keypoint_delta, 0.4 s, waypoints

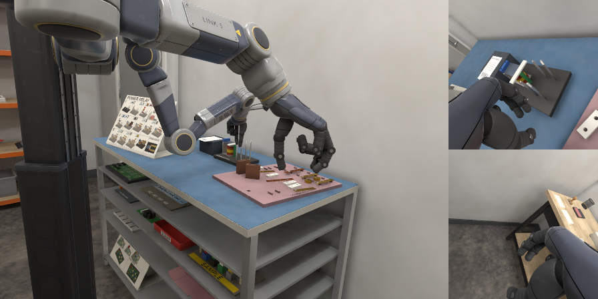R 151 171 575, 0 100 0, 100 0 0, 49, tips 15 14 125, 24 79 126, 6 78 125, -10 40 66, -21 40 60. L 77 302 1303, 0 100 3, 12 3 -99, 23, tips 15 -28 124, 24 -66 125, 6 -65 125, -10 -41 66, -22 -39 59. Base. Camera 428, 1 25 97, 100 -4 0

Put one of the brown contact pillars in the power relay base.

R500500500496500499505500499t500500500m500499500r500500500l500500499 L532517371486499495513501494t500500500i500501500r500500500l501500501 B500500500
